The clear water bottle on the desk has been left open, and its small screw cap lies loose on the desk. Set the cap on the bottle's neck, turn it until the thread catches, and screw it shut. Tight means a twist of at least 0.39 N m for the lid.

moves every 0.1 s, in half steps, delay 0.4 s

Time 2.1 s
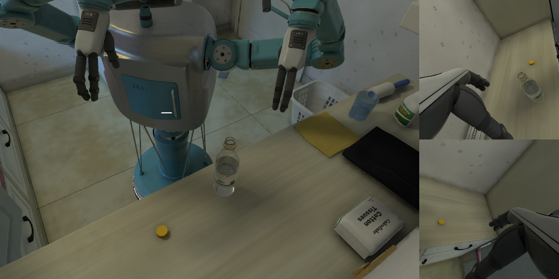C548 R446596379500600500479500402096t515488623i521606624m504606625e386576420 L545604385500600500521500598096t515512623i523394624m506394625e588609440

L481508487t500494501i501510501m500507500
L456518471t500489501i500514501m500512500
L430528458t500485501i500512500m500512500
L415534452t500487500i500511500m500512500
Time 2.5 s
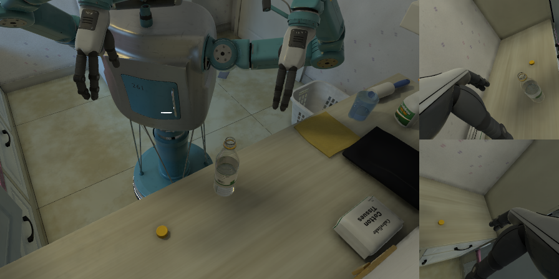C548 R446596379500600500479500402096t515488623i521606624m504606625e385576420 L544604385500600500521500598096t515512623i524395624m506394625e588609440

L409536451500498500500t500490500i500504500m500511500
L409538451500496502500i500504500m500505500
L409542451t500498500i500500499m501500500
L411546451t500493500i500504500m500502500
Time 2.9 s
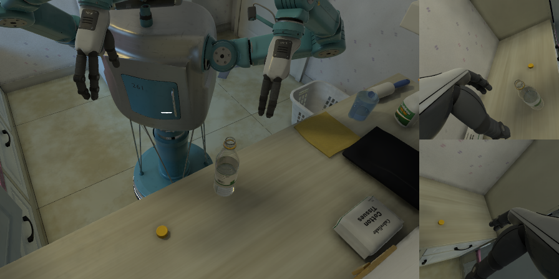C548 R446596379500600500479500402096t515488623i521606624m504606625e385576420 L532609378501600500521499598072t515497624i524411626m506408625e585597442

L413550452498498501500t499500500i500501500m500501500
L415554451498496501500m500502500
L420560450t500502500m500501500
L426566449500498502500e441484422
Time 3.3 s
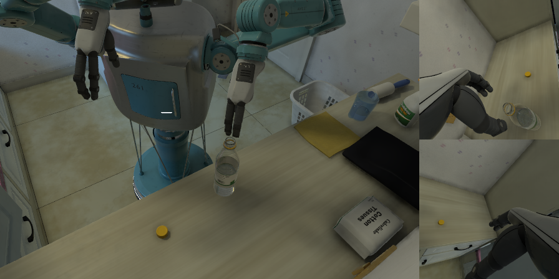C548 R446596379500600500479500402096t515488623i521606624m504606625e385576420 L513618367501600501519499598062t515491624i524415625m506413625e574580437

L432572448500498502500e454512409
L439576446497496503500e462534404
L445580447e466548405
L451584449498498501500e469562408
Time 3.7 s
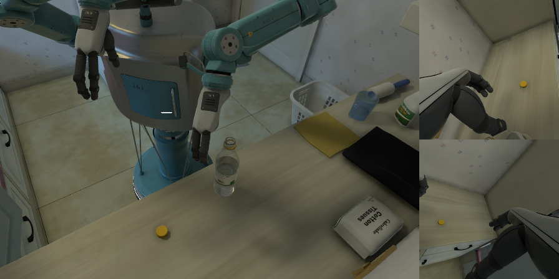C548 R446596379500600500479500402096t515488623i521606624m504606625e385576420 L497630357501600501516499599061t515491624i524416625m506415625e560571423

L458588451500498502500e471572415
L463592450500496502500e473578424
L467590451498496501500e469572435
L472584456
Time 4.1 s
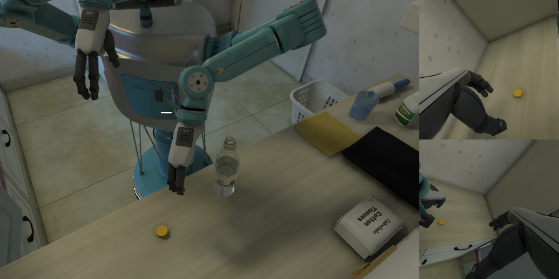C548 R446596379500600500479500402096t515488623i521606624m504606625e385576420 L485647347501600501515499599060t515491624i524416625m506415625e552580404

L474572463498498501500
L477560470
L486538480
L494516492
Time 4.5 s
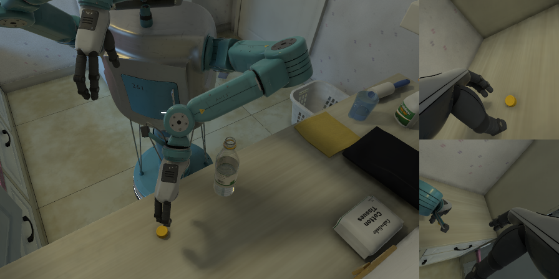C548 R446596379500600500479500402096t515488623i521606624m504606625e385576420 L478665337501600501512499599060t515491624i524416625m506415625e545593390

hold
hold
hold
Rt500503501i500497501m500496500 L501514496t500496500i500504500m500504500
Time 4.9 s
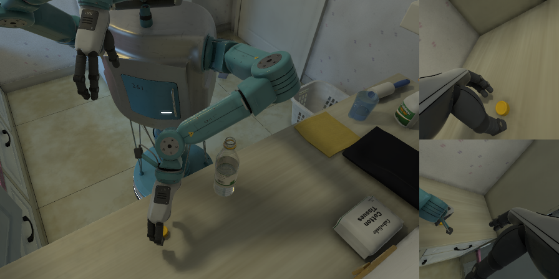C548 R446596379500600500479500402096t515488623i521606624m504606625e385576420 L475674333500600501512499599060t515491624i524416625m506415625e540597386

Rt500504501i500495501m500495500 L499530494t500491500i500510500m500510500
Rt500504501m500495500 L499536496t500488500i500512500m500512500
Rt500505501i500496500m500496500 L500532500t500489500i500512500m500512500
Rt500507501i500496501m500498500 L502524500t500490500i500512500m500512500
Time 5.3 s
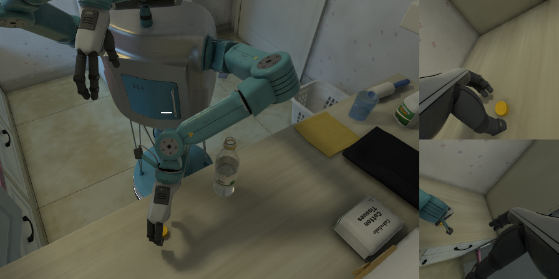C548 R446596379500600500479500402096t515489623i521605624m504605625e385576420 L475675333500600500512500599059t515490624i524416625m506416625e540598386

Rt500502500i500499500m500498500 L500518500t500490500i500510500m500510500
Rt500504501i500497501m500498500 L500510500t500492500i500506500m500506500
Rt500498499i500501499m500499500 Lt501495499i499502499m500502499
Lt503482494i498508497m500507496
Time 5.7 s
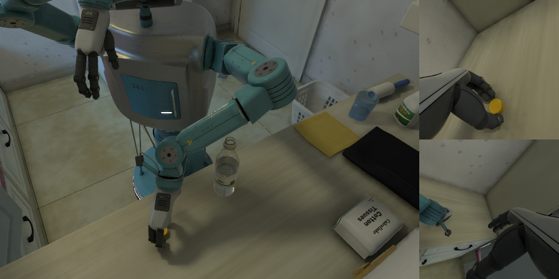C548 R446596379500600500479500402089t515495625i521599626m504600625e385576420 L475681332500600500512500599031t515477625i524431626m506431626e539601384

R501504496500500498500 Lt504471489i498514495m499513494
R502526482501496486500i500501500e474510498
R504550466502492474500e453518497 Lt504469488i498515495m499513494
R500564457502492466500e440534492 Li497516495
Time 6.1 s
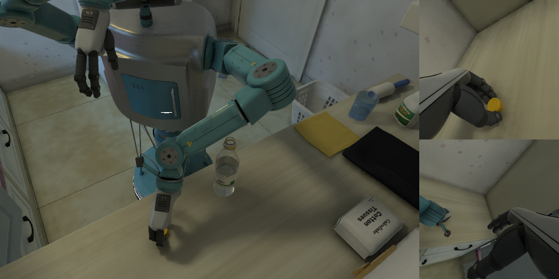C548 R446596379500600500479500402087t515496625i521598625m504598625e385576420 L475681332500600501512500599025t514475625i524435625m506436625e539601384

R501568453503490464500e438550485
R501570453503490464500e440570477 Lt504471489i498515495
R499572452501490463500e447580475 L500502498500498498500t503473490i498514495m501512495
R501572453501490461500e447582481 L505480497500494498500t503475491m501511496
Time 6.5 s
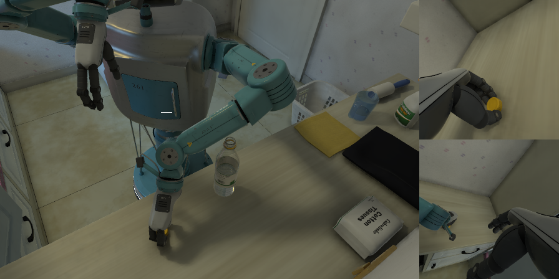C548 R447604374516599501483504401089t515495624i521599625m504598625e378580419 L475682332500600500512500599022t515473624i524435625m505436624e539601384

R505572456501490461500e454584485 L507452498500488500500t503476492i498513496m500510496e506478510
R513572464501490463500 L517422506500482500500t502477492i498512496e523480516
R524572471503490464500 L529408517502478500500m499510496e536478523
R538566478503492462500 L539404526502478500500t502478493m500509496
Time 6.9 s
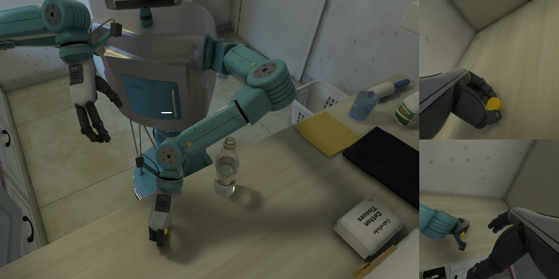C548 R448619364541591505493509401089t515495624i521599625m504598625e366595414 L475681332500600500510500599023t515473624i524435625m506436625e539601384

R551560492501492461500 L543408535500476500500
R561550503501490463500 L546408540500476498500t502477492i498513496m500510496
R566546506501490463500 L549412543500476498500
R570542507503492464500 L551414545500476498500
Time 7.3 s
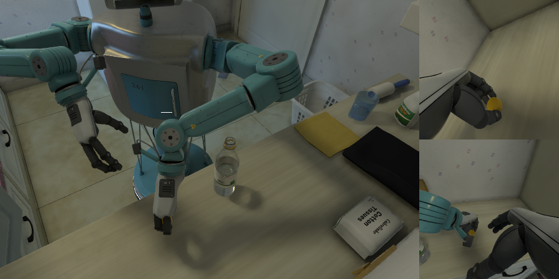C548 R454633358563577510502511401089t515495624i521599625m504598625e361613411 L481663335499600501496499600023t515473624i524435625m506436625e545595389

R571540511503492462500 L552416548502476499500t503475491i498514495m500511495e537474544
R571538511501490461500 L554416548502476500500
R570540509501490463500 L556420551502476500500
R572540507503490464500 L559426554500476498500t503474491
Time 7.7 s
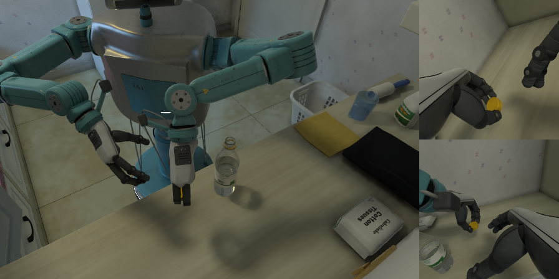C548 R468642359580558516512511401089t515495624i521599625m504598625e364628409 L490645343500600500479500598023t515473624i524435625m506436625e552586398

R572540507503490464500 L562436558500478498500t503473490m499512495
R574542508503490462500 L564460559502482499500
R572542507501492463500 L560484556502488499500
R565538504502494467500 L551504545
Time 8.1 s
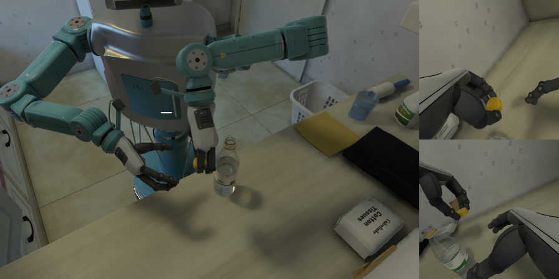C548 R484649361591534523522508403089t515495624i521599625m504598625e372644408 L502628354499600500463500593023t515473624i524435625m506436624e560582408

R555532501501494471500 L537512536
R533520500500496482500 L520510519
hold
L500500500
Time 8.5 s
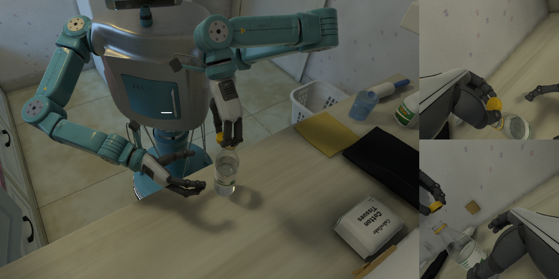C548 R499656363595510530530503405089t515495624i521599625m504598625e385658410 L514623365500600500455500589023t515473624i524435625m506436625e569585417

hold
Lt503474491m500511495
R519502507t500507500i500495500m500495500e506490493
R552502517e525474481
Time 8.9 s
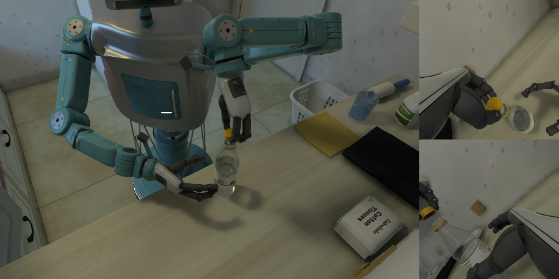C548 R503659363595502532532500405089t515495624i521599625m504598625e393668415 L516624368500600500455500589023t515473624i524435625m506436625e572587419

R574502524t500506500i500495500m500495500e541464477
R574504524t500506500i500495500m500495500e547468483
R563504520t500507500i500495500m500495500e546478489
R552504515i500495500m500495500
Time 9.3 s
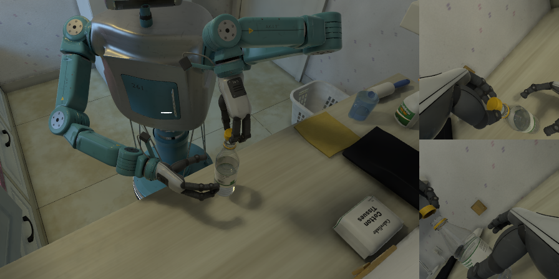C548 R508659365595502532532500405079t515500624i521595625m504595625e395665413 L516624368500600501454500589023t515473624i524435625m506436624e572587419

R540504512t500506500i500495500m500495500
R527502509t500505500i500495500m500495500
R515502506t500505500i500495500m500495500
Rt500504500i500495500m500495500
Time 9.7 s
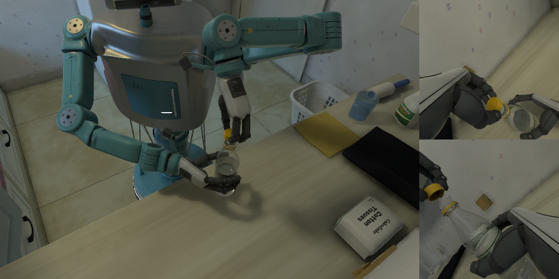C548 R521659369595502532532500405067t516507624i521589625m504589625e405661411 L516624368500600501454499589023t515473624i524435625m506436624e572587419

Rt500504500i500495500m500495500
Rt500504500i500495500m500495500
Rt500504500i500495500m500495500
Ri500495500m500495500
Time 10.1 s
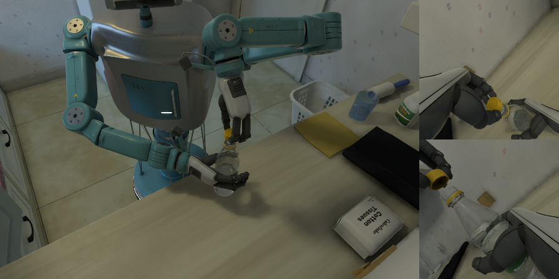C548 R525660371595502532532500405055t516513624i521583625m504583625e408660410 L517624368500600501454500589023t515473624i524435625m506436624e572587419

Rt500498500i500495500m500495500
Ri500501500m500495500
Ri500502500m500495500
Rm500495500
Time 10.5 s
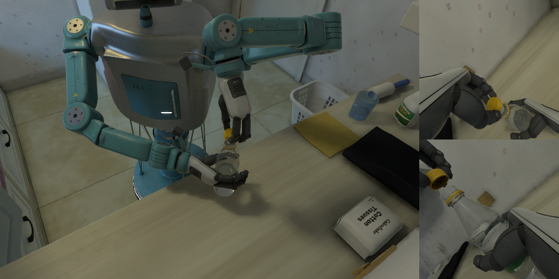C548 R525660371595502532532500405045t516517624i521577625m504577625e408660410 L517624368500600501454499589023t515473624i524435625m506436624e572587419

Rm500495500
Rm500495500
Rm500495500
Rm500495500
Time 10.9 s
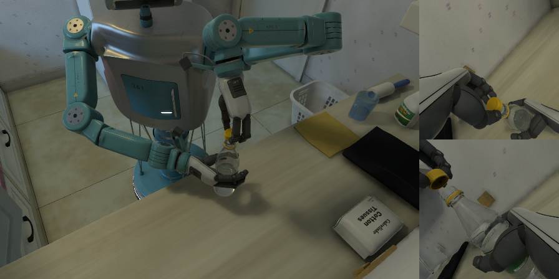C548 R525660370595502532532500405045t515514624i521577625m504570625e408660410 L517624368500600501454499589023t515473624i524435625m506436624e572587419

Rm500495500
Rm500495500
Rm500495500
Rm500495500
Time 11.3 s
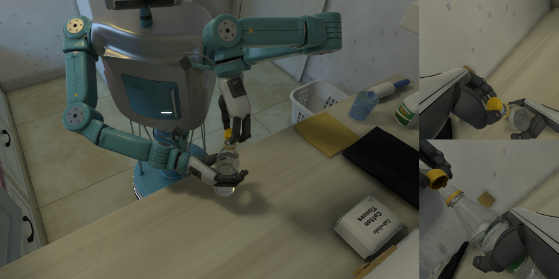C548 R525660370595502532532500405042t516514624i521577625m504564625e408660410 L517624368500600501454499589023t515473624i524435625m506436624e572587419

Rm500495500
Rt500507500i500496500m500498499
Rt501521497i500488498m500495497
Rt502533492i500480495m500492495
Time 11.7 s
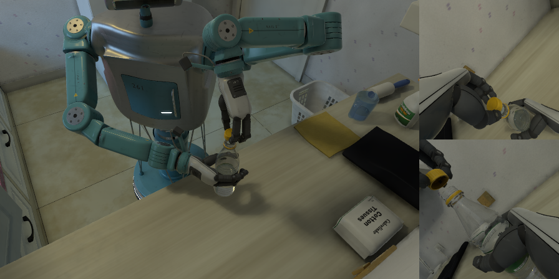C548 R525660370595502532532500405039t516514624i521577625m504558626e408660410 L517624368500600501454499589023t515473624i524435625m506436624e572587419

Rt502533490i499481495m500489494
Rt502530490i499484496m501486494
Rt502527492i500489498 Lt504475491i497515495m500511496
L500502500
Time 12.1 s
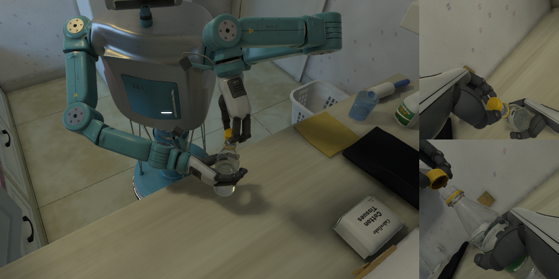C548 R525660371595502532532500405024t516523623i521568624m504556624e408660410 L517624368500600501454499589023t515473624i524435625m506436624e572587419

L502510500
L502516500
L502520500
L500518500
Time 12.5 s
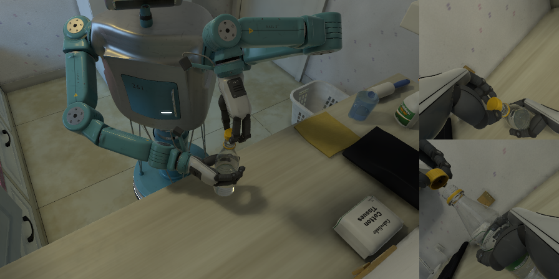C548 R525660370595502532532501405018t516525622i521563623m506554623e408659410 L517624368500600501454500589023t516473624i524435625m506436625e572587419

L500516500
L500512500
L500510500
L500510500500502500500t502475492m500510496
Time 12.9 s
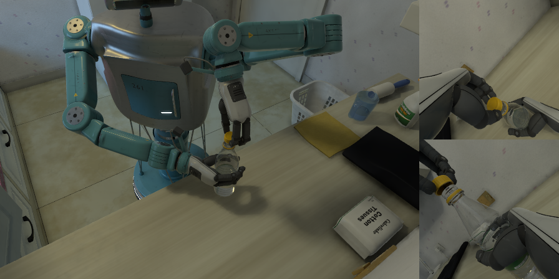C548 R525660370595502532532501405018t517525623i522563623m506554623e408659410 L517628368500600501455500589023t516473624i524435625m506436625e573589418

L500508500500518500500
L500506500500540500500
L502500500500572500500
L501502502502596500500
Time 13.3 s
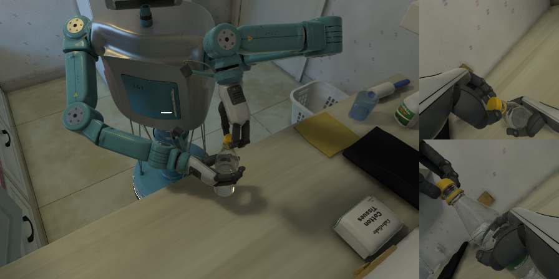C548 R525660370595502532532501405018t516525622i522564623m506554623e408660410 L517629368500600500455500589023t516473624i524435625m506436625e573590418

L502502500500608500500
Rt502528491i499491498 L500502500500610500500t501476492i498514496
L500502500500610500500
L502502500502610500500
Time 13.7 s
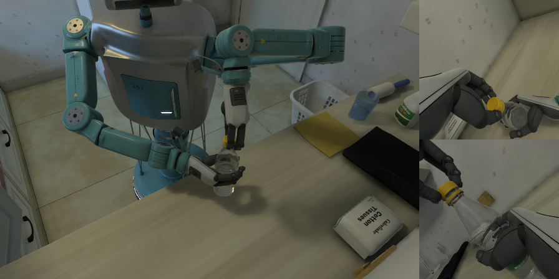C548 R525660371595502532532501405018t516525622i522563623m506553623e408659410 L517630368500600501499499600023t516473624i524435625m507436625e581601423

L502502500502610500500
L502502499500610500500e485484470
L500502498500610500500
L500504498500610500500
